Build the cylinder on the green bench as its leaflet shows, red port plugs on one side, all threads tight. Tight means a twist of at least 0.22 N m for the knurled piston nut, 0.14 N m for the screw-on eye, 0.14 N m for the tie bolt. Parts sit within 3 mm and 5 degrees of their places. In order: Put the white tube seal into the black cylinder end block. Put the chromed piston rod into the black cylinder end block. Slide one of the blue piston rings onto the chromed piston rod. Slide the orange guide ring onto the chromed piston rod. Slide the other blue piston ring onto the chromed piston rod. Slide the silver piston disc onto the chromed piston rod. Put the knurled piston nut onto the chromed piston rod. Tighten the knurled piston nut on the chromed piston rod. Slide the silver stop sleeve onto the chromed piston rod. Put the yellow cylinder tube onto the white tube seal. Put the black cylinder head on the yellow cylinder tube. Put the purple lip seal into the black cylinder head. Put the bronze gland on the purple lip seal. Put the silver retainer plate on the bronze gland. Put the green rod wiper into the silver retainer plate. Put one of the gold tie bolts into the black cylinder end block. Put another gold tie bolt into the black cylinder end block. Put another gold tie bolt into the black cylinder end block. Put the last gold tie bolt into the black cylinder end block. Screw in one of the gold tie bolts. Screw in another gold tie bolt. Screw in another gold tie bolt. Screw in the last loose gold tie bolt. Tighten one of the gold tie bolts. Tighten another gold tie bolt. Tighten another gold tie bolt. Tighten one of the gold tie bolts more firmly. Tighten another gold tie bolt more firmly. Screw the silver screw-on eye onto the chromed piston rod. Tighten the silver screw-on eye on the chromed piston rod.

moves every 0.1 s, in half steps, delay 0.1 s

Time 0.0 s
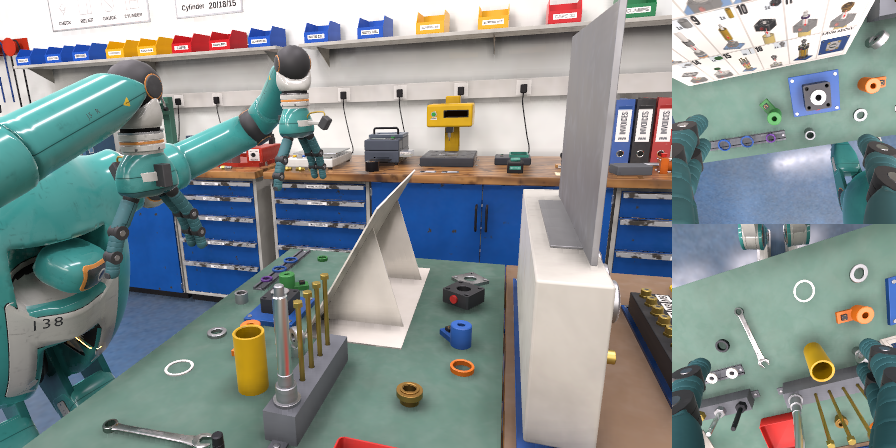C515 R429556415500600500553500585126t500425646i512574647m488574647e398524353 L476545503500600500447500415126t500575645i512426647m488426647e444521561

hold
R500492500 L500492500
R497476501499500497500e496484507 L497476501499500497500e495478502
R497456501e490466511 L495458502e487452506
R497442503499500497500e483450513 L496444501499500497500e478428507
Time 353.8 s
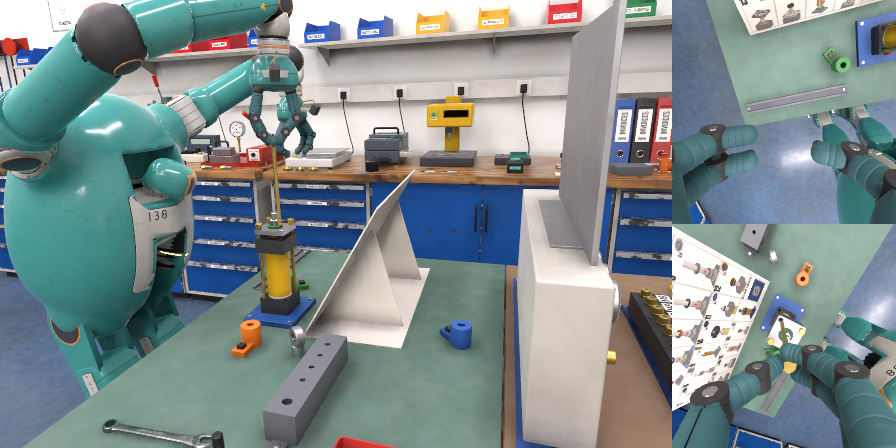C515 R468521478495600499402495482000t500492645i512505646m488513647e419480427 L469540557500600500444500417041t500530629i512472630m488472630e443482627

hold
R504502495502500501500
R505506491504500501500
R504506493
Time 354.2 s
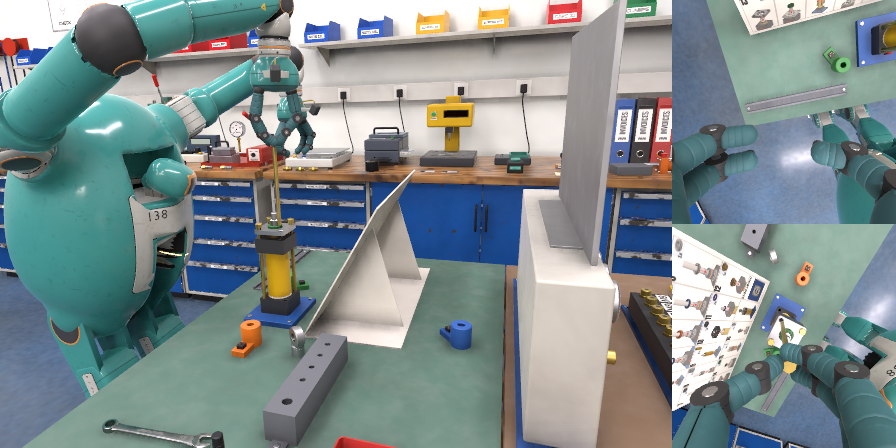C515 R468521478495600500402495482000t500492645i512505646m488513647e419481427 L469540557500600500444500417041t500530629i512472630m488472630e443482627

R503506497501500503500
R501504498
hold
R500500500
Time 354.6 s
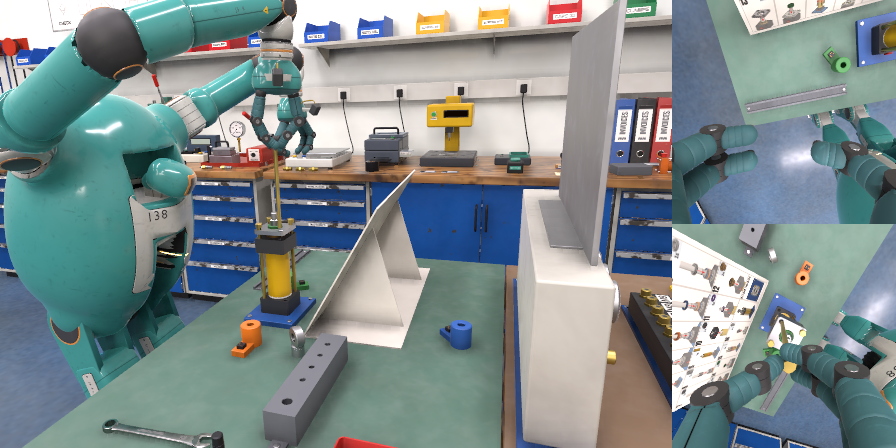C515 R468523477493600501402494482000t500492645i512505646m488513647e420482426 L469540557500600500444500417041t500530629i512472630m488472630e443482627

hold
hold
R500502500
R503504499
R503508499
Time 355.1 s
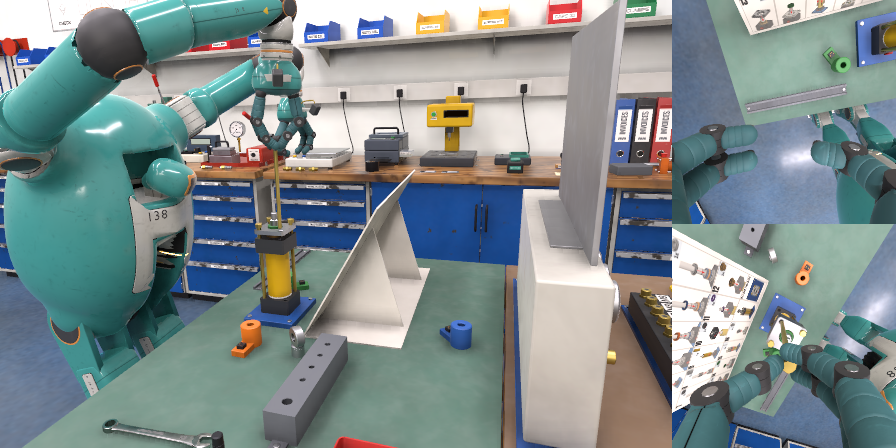C515 R469523477493600501402494482000t500492645i512505646m488513647e420482426 L469540557500600500444500417041t500530629i512472630m488472630e443482627

R500510500
R498510499
R498510499
R500510500
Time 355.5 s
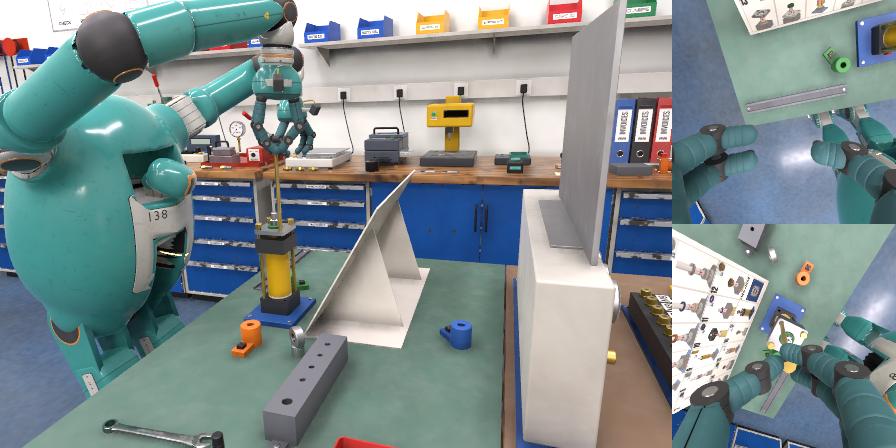C515 R469525477493600501402494482000t500492645i512505646m488513647e420483426 L469540557500600500444500417041t500530629i512472630m488472630e443482627

R500510500
R500512500
R501512498
R501512498
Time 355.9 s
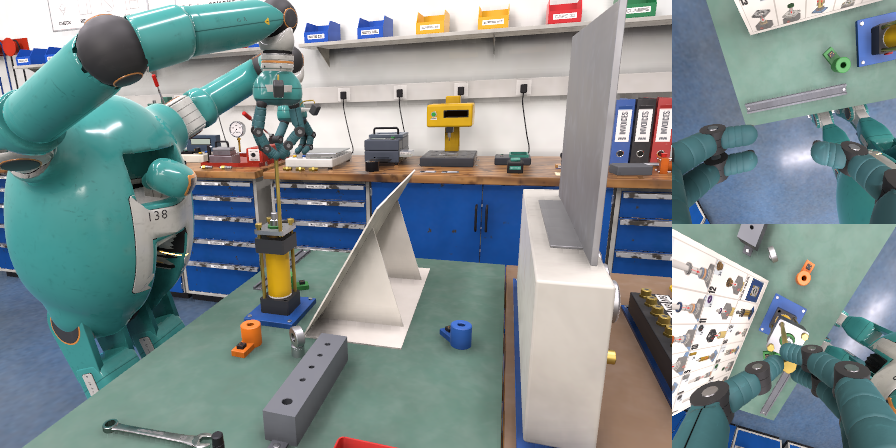C515 R469528477493600501402494482000t500492645i512505646m488513647e420484425 L469540557500600500444500417041t500530629i512472630m488472630e443482627

R500510500
R500510500
hold
hold
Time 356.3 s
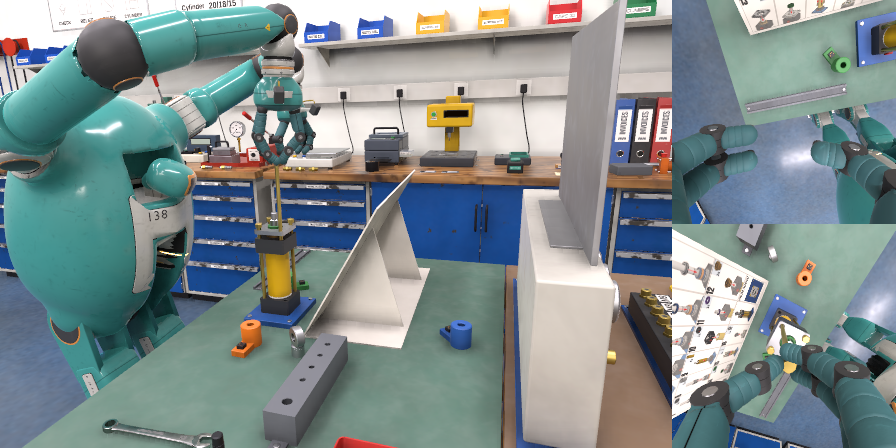C515 R469530476493600501402494482000t500492645i512505646m488513647e420486424 L469540557500600500444500417041t500530629i512472630m488472630e443482627

R499504502t500508496i500499500m500486493
R499526502e498508493
R497552501501500498500e500518487
R497564501e503528484
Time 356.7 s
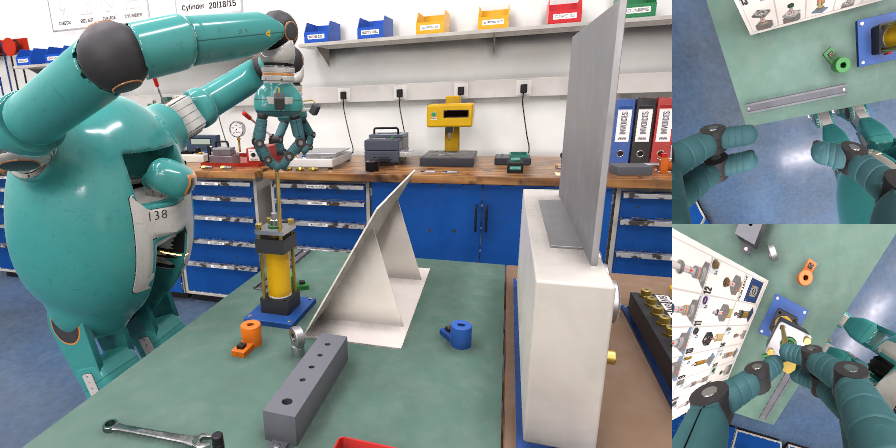C515 R469534477494600501402494482000t500491645i512504646m488512646e420487424 L469540557500600500444500417041t500530629i512472630m488472630e443482627

R499568502t500510495i500496497m500491497e505532487
R500570500e506534489
R502566501e505532491
R502560501e504530493
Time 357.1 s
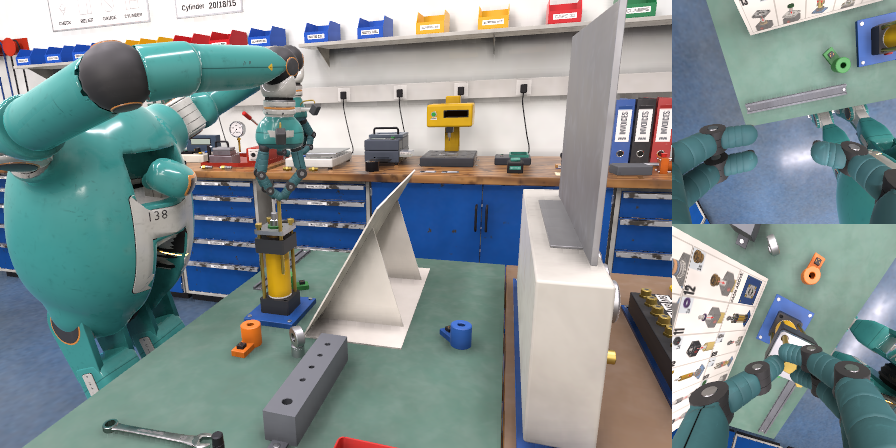C515 R468549477494600502402495482000t500492645i512504645m488513646e421493421 L469540557500600500444500417041t500530629i512472630m488472630e443482627

R500546500
R500530500t500508497i500497499m500492498
R500522500t500506498i500499500m500493498
R501516498
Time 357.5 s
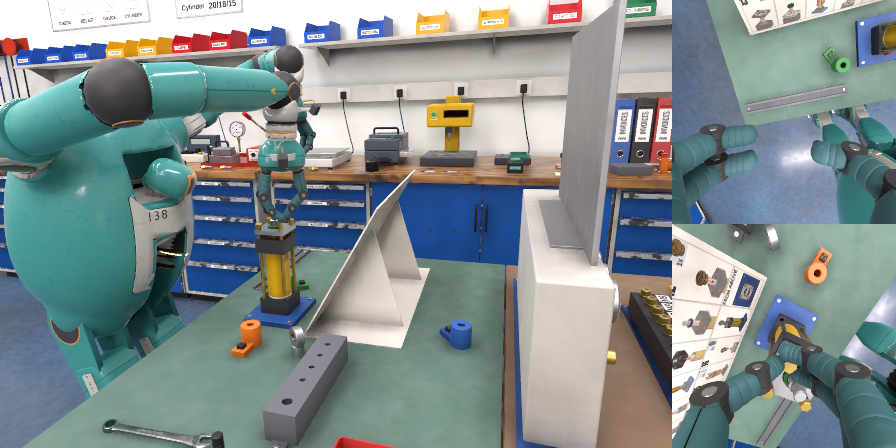C515 R468559477494600502402495482000t500492645i512504645m488513647e422499420 L469540557500600500444500417041t500530629i512472630m488472630e443482627

R501512498
Ri500498499
hold
hold
R499500502
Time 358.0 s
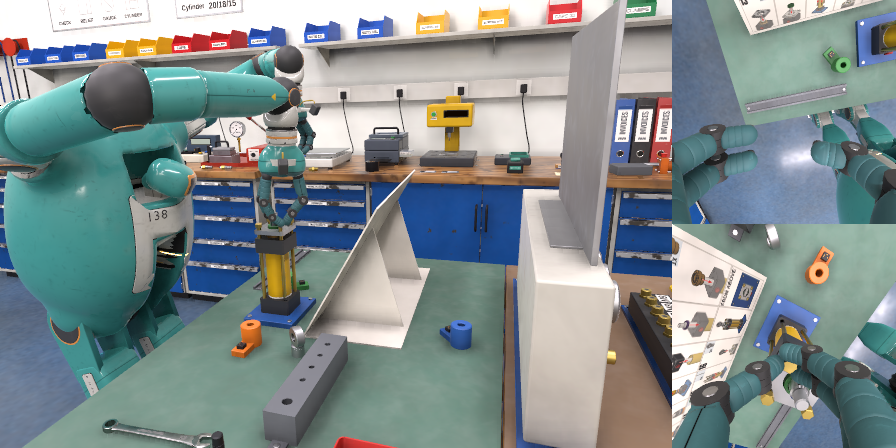C515 R469561477494600502402495482000t500492645i512504645m488513647e423500420 L469540557500600500444500417041t500530629i512472630m488472630e443482627

hold
R497500503
hold
hold
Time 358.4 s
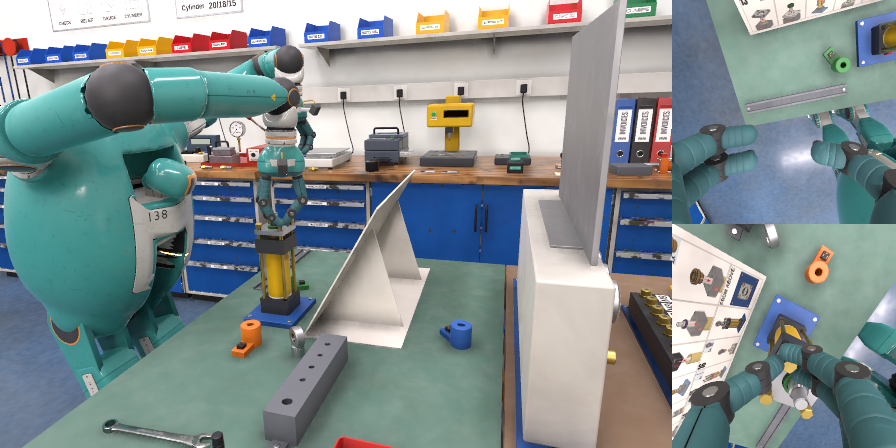C515 R468561477494600502402495482000t500492645i512504645m488513647e423500420 L469540557500600500444500417041t500530629i512472630m488472630e443482627

hold
R500502500
R500504500
R500506500
R498506499
R498506499
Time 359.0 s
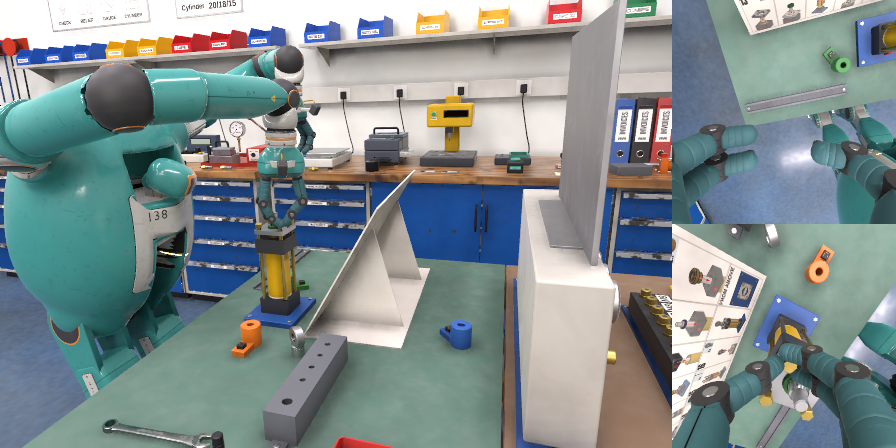C515 R468562477494600502402495482000t500492645i512504645m488513647e423501420 L469540557500600500444500417041t500530629i512472630m488472630e443482627

R501504498
hold
hold
R500500500
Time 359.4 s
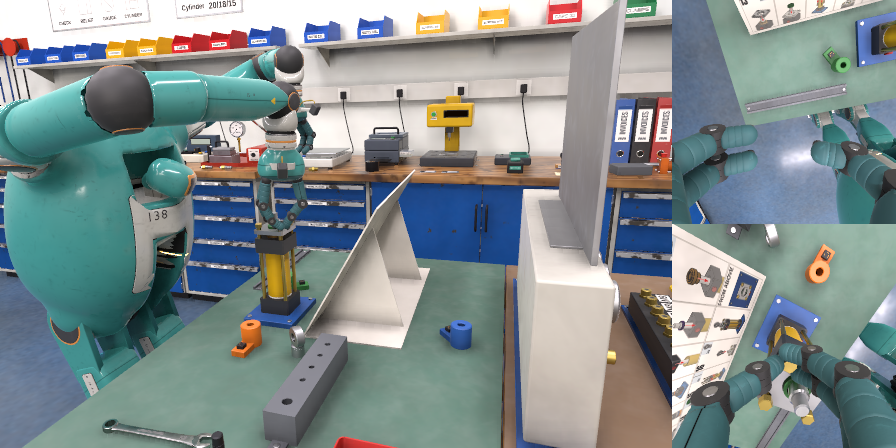C515 R468563477494600502402495482000t500492645i512504645m488513647e423501420 L469540557500600500444500417041t500530629i512472630m488472630e443482627

hold
hold
Rt500502498i500503500m500496498
Rt500494499i500510501m500502499
Rt500488500i500515502m500507500
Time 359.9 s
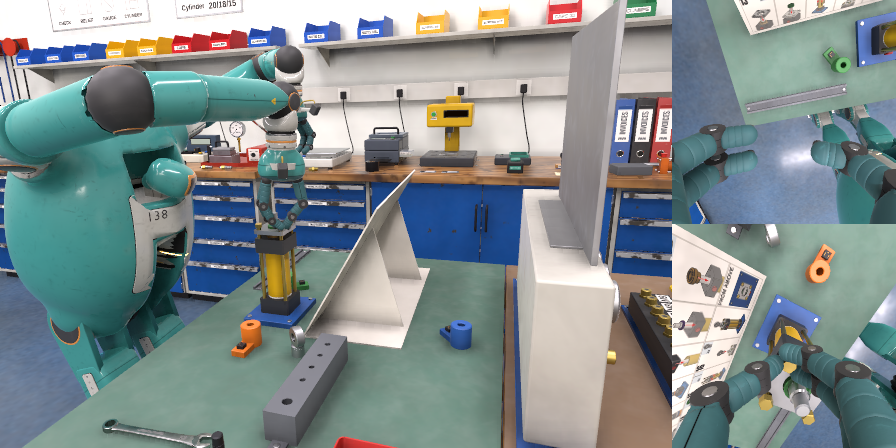C515 R468563477494600502402495482001t500491645i512504645m488513647e423501420 L469540557500600500444500417041t500530629i512472630m488472630e443482627

Rt500488501i500516502m500507500
Rm500506500
Ri500504500m500503500
Rt500499500m500501500
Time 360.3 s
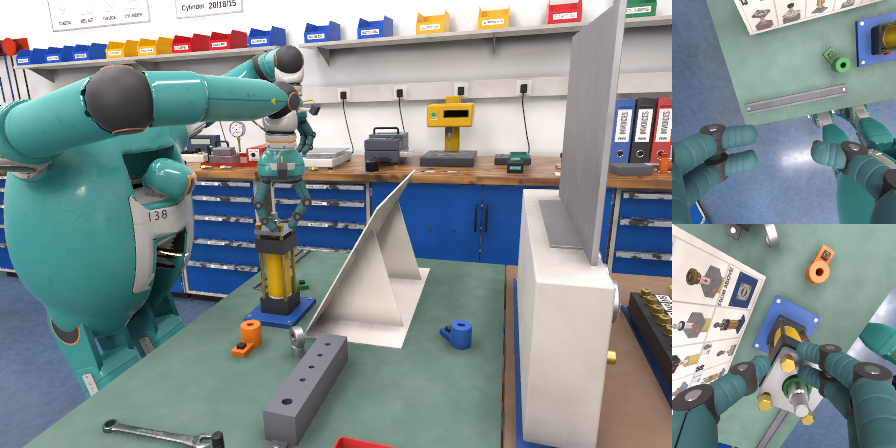C515 R468563477494600502402495482024t500479646i512520646m488520646e423501420 L469540557500600500444500417041t500530629i512472630m488472630e443482627

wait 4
R500478500t500491500i500509500m500508500
R498460499t500483500i500517500m500517500
R500460500501508498500t500476500i500524500m500524500
R500476500500520500500t500473500i500527500m500527500e494480500
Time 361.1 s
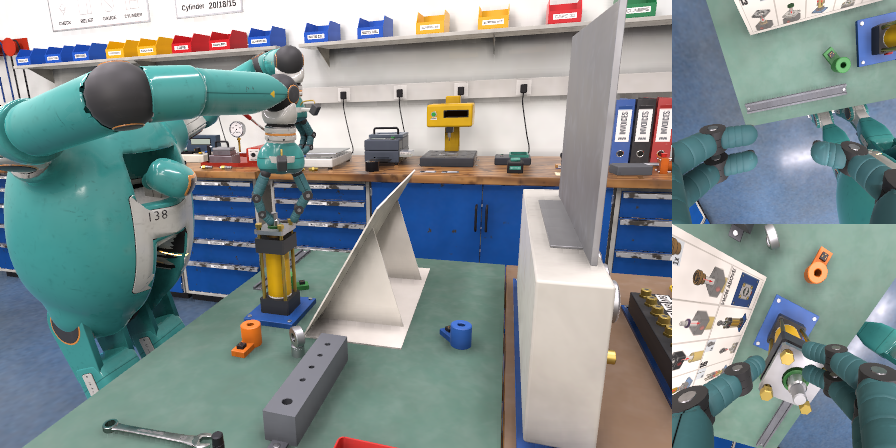C515 R468558477495600502402495482038t500471646i512527647m488527647e422499420 L469540557500600500444500417041t500530629i512472630m488472630e443482627

R498486499502538501500t500475500i500528500m500528500e494484498
R498492499502554501500t500481500i500521500m500521500e493488496
R496498499499562502500t500488499e494490494
R496500501500568500500
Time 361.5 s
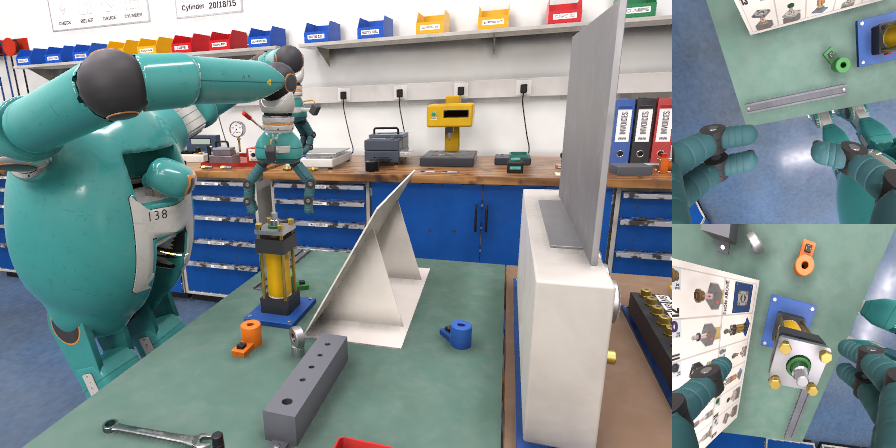C515 R468554477495600504401495509100t500442646i512558647m488558647e421496419 L469540557500600500444500417041t500530629i512472630m488472630e443482627

R493500502502570501500
R496498501502570501500t500499500
R496500499500570500500e489484494
R496500501500570500500
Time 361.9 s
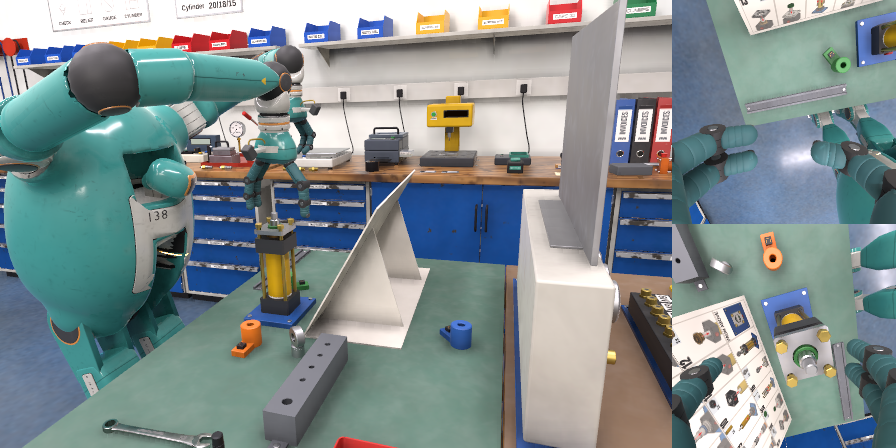C515 R467554477498600506419494558110t500436645i512563647m488563647e419494417 L469540557500600500444500417041t500530629i512472630m488472630e443482627

R494498500502570501500
R494500500501570503500e491484495
R494500500501572503500
R493500502501572503500
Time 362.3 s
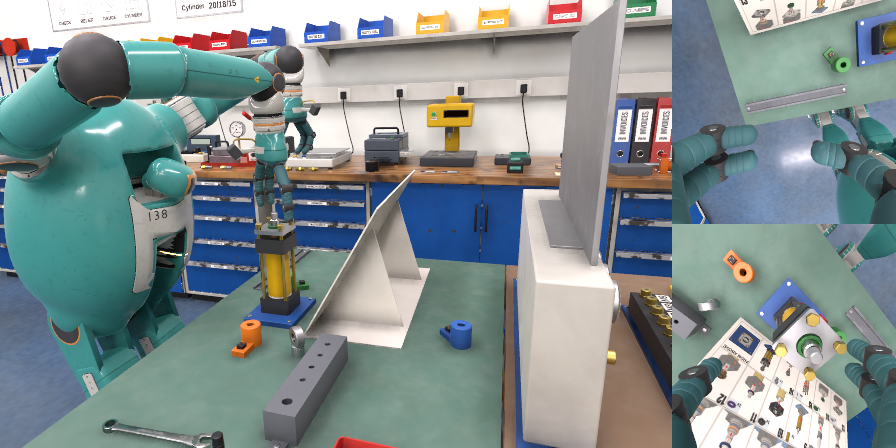C515 R465554477501600507460494591110t500436645i512563647m488563647e417490416 L469540557500600500444500417041t500530629i512472630m488472630e443482627

R496500501502570501500
R496500501502570501500e491480501
R494500500501570503500
R494500500501570503500
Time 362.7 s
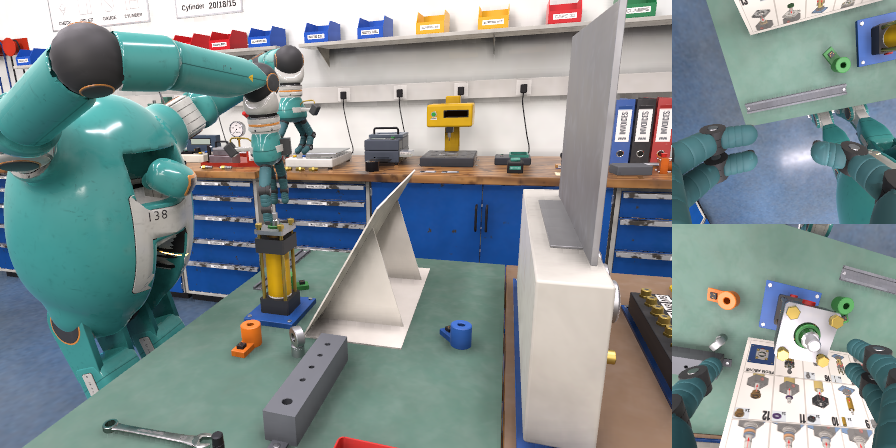C515 R464554478504600507513492599110t500436645i512563647m488563647e415487416 L469540557500600500444500417041t500530629i512472630m488472630e443482627

R496502501501570503500
R496500501501570503500e495478509
R496500501501570503500
R495500502501570503500
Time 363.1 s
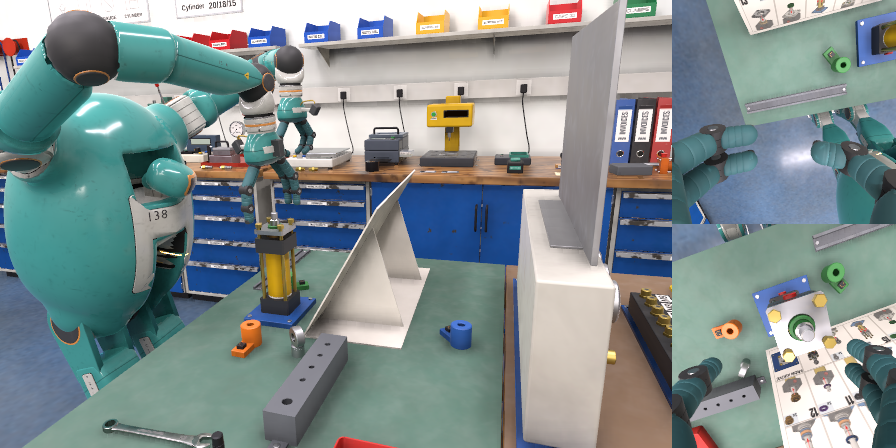C515 R463554478505600506562492578110t500436645i512563647m488563647e414483417 L469540557500600500444500417041t500530629i512472630m488472630e443482627

R495500502501570504500
R496500501501570503500e498480512
R497498501499572502500
R496498501501572503500
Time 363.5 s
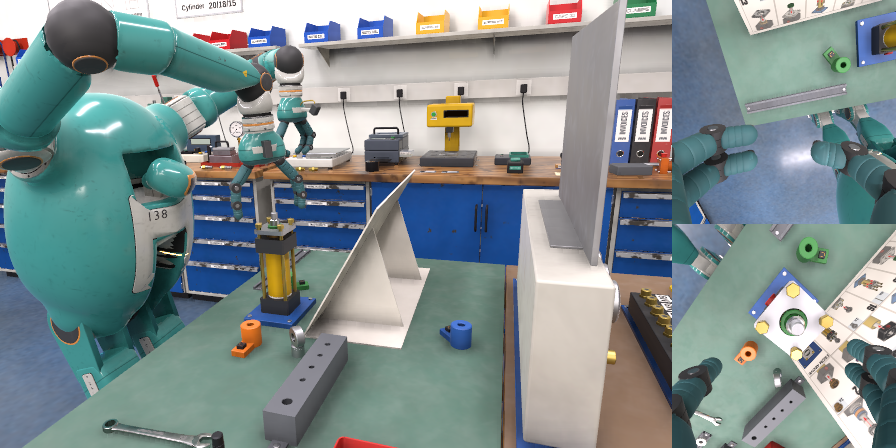C515 R462554478506600503593494535110t500436645i512563647m488563647e414479419 L469540557500600500444500417041t500530629i512472630m488472630e443482627

R496500501501570503500
R496500501501570503500e497480516
R496500501501570504500
R494500500501570504500
